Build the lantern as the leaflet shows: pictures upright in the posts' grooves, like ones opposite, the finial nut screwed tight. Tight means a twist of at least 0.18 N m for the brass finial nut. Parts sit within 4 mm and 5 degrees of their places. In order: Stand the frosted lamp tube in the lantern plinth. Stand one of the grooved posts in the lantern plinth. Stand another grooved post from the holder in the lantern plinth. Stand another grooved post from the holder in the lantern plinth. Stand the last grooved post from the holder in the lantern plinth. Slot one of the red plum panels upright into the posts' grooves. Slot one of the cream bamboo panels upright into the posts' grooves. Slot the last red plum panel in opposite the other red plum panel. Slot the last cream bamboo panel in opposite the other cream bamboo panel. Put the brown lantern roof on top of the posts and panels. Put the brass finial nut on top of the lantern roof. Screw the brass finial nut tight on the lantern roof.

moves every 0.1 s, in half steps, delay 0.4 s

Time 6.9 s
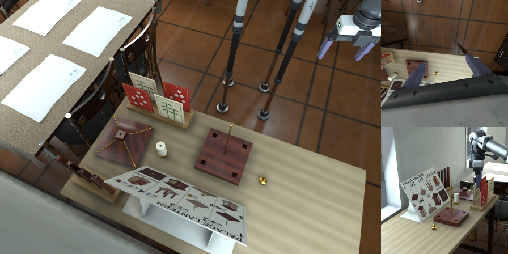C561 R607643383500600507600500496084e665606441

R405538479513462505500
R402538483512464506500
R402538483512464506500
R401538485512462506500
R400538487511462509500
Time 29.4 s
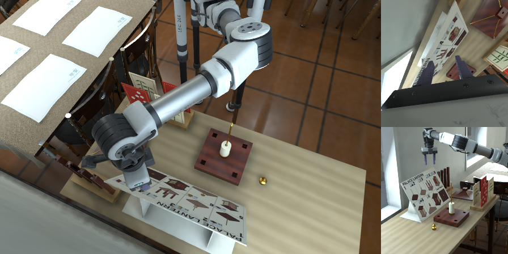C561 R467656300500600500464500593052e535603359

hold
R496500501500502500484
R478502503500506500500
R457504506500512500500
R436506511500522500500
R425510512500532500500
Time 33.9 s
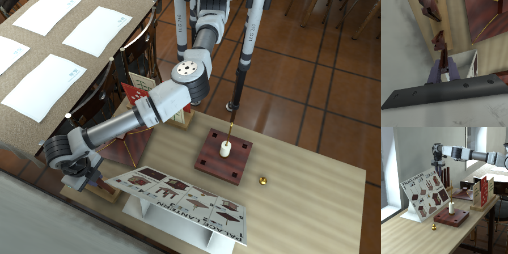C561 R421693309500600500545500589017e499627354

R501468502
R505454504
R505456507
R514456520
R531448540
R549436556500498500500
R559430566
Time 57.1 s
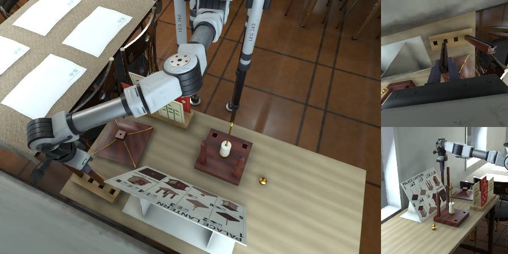C561 R418682319500600500406500533017e502619354

R601474556502460499500
R603476555502460499500e608486521
R604478554502458499500e609496526
R606482550503458500500e609498533
R608486546502460499500e610510537
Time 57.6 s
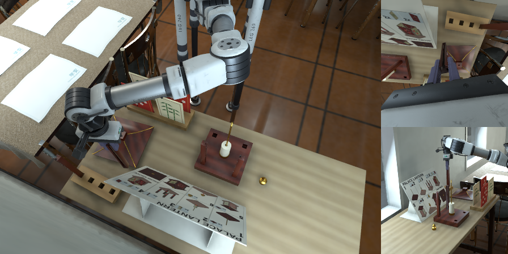C561 R444673333500600499400500498017e531607356

R610488547502460499500e608514546
R610492547502458499500e608502558
R611494546502458499500e604490571
R611498546502458499500
R611504542500460500500
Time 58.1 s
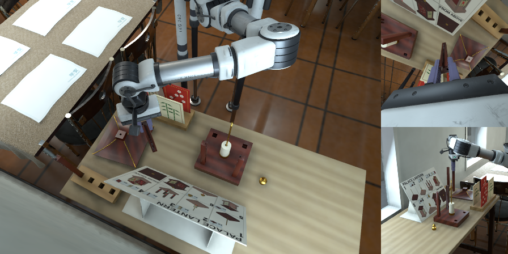C561 R468669345500600499406500466017e559608365

R611510536500460500500
R610518535502458499500
R609526536502458499500
R595534533500460500500e564522597
R572540525500462500500
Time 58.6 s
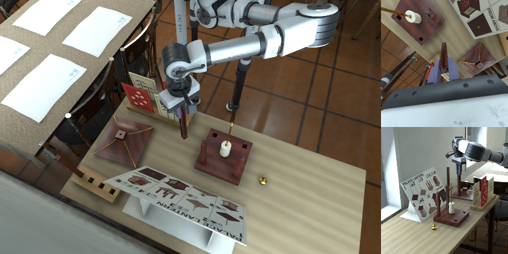C561 R499669357500600499427499432017e585607387

R546542516502468499500
R525544507502478499500
R510536503500488500500
R504524502
R500512500
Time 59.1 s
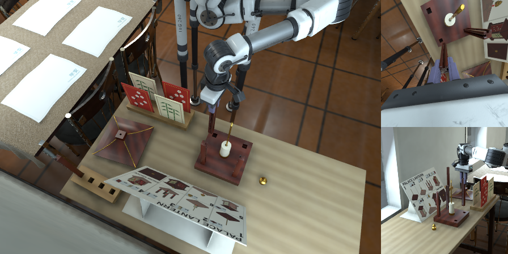C561 R520677364500600500452500412017e599611408

hold
R500500500500500500500
hold
hold
hold
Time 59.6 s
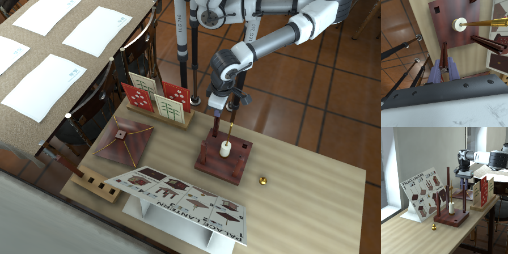C561 R522684365500600500459500409017e600613408

hold
R499504498
R499508498
R500510500
R501510502
R501512502
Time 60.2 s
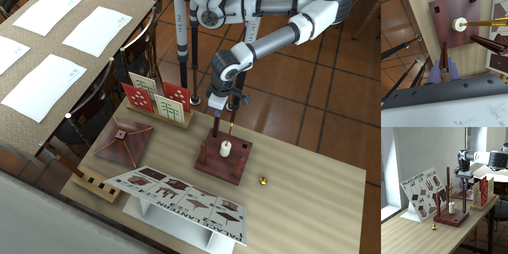C561 R522684365500600500459500409017e600613409

R500512500
R500512500
R500512500
R500512500
R501512502
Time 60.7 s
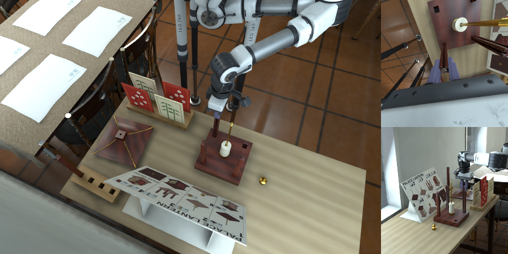C561 R522687365500600500459500409017e600614408

R500510500
R500510500
hold
hold
hold
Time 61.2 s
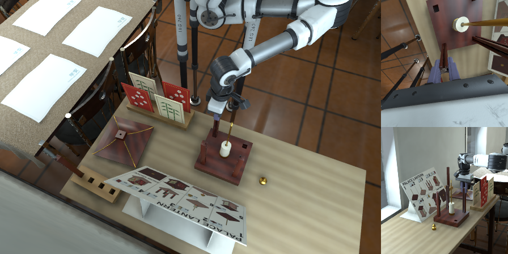C561 R522690365500600500459500409017e600615407

R501500502500500500518
hold
hold
hold
hold
hold
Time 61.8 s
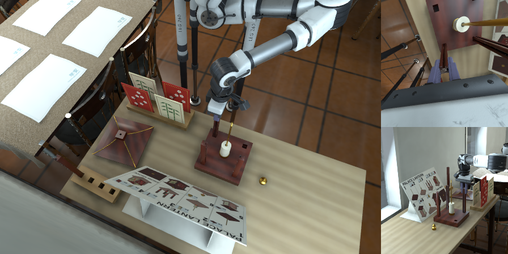C561 R522691365500600500459500409017e601616407

hold
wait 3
R500478500
R500458500
R500454500
R496464501
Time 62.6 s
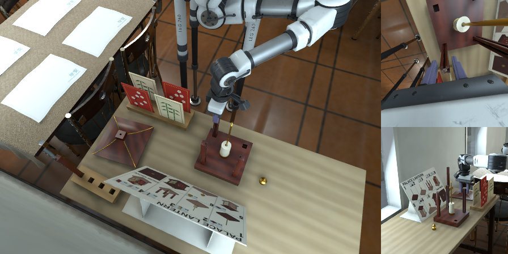C561 R522691365500600500459500409035e600616407

R480468497
R461468491
R437462484
R417456480
R402454479500502500500e432470411
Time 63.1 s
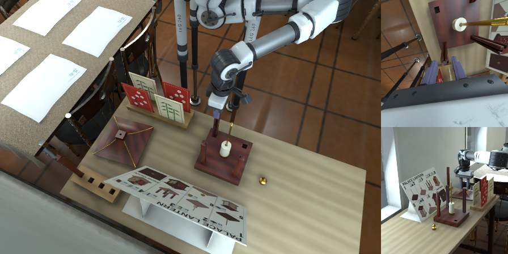C561 R522682365500600500459500409035e599611408

R396458478e429494403
R394462475e422512401
R394468472e415504411
R392476469500502500500e404490421
R392484469
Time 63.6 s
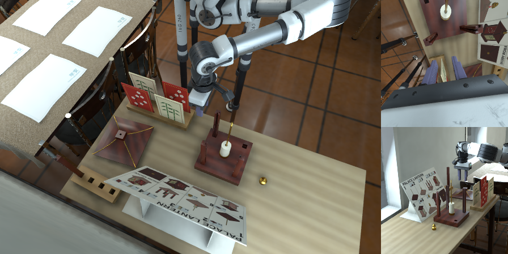C561 R500670360500600500458500409035e585605388

R392496466
R393506460
R395512459
R395512462498502501500
R392510466
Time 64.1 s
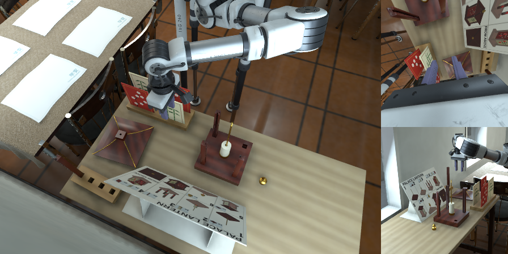C561 R475664353501600500458501409035e560603368

R391508467
R391508467e395522476
R394508468498502501500
R395508466
R394504465
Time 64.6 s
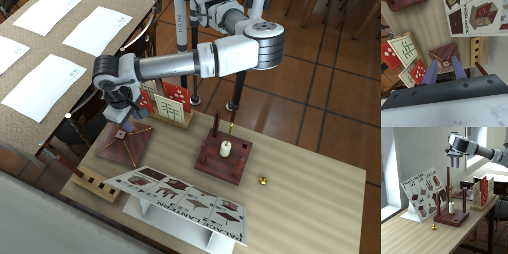C561 R447667344501600500457501410035e533605358

R394508465
R394514465498502501500
R393520463
R396526464
R408536470
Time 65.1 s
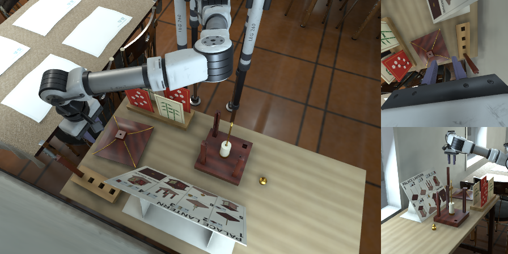C561 R419668335501600500456501410035e504611356

R424544476498502501500
R448544483
R472540488
R491528491
R499516496
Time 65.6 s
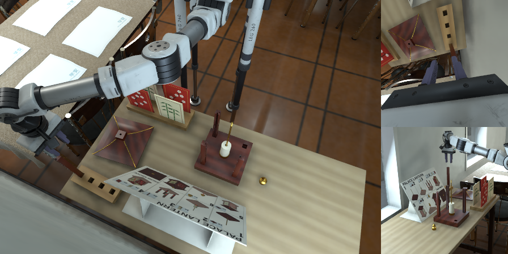C561 R391676327501600501455501411035e473621365

R500508497
hold
hold
hold
hold
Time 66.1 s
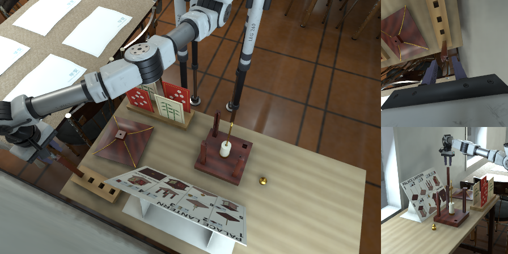C561 R388682326500600500455500411035e468625368

R500522500
R498544501
R500554503
R501546502
R503530500
R500516500
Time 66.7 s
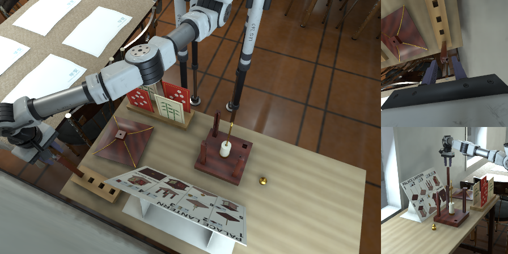C561 R388688326500600500455500411035e468627367

hold
hold
R500500500
hold
hold
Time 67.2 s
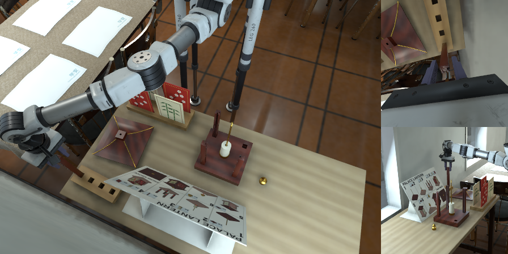C561 R388693326500600500455500411035e468630367

R500500500500498500465
hold
R500500500500500500500
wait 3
R500490500
R500470500
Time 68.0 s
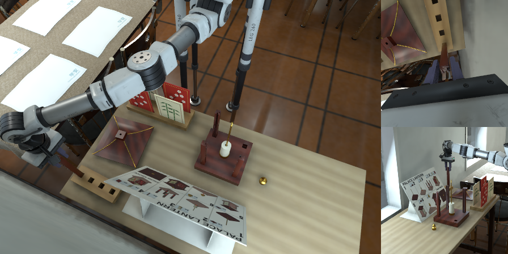C561 R388693326500600500455500411018e468630367

R503458500
R504466499
R520476501
R546482506
R576480510
